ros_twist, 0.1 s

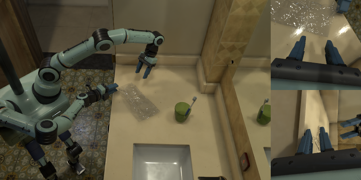R 128 438 807, 3 97 -26, 1 26 97, 21. L 206 577 885, 0 -47 -88, -100 0 0, 50. Camera 918 -158 1961, -46 45 -77, 69 73 1

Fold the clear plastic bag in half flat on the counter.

right_twist: {linear: {x: 0.007, y: -0.007, z: 0.005}, angular: {x: 0.00, y: 0.00, z: 0.00}}
right_gripper: {position: 0.014}
left_twist: {linear: {x: 0.000, y: 0.000, z: 0.000}, angular: {x: 0.00, y: 0.00, z: 0.00}}
left_gripper: {position: 0.050}
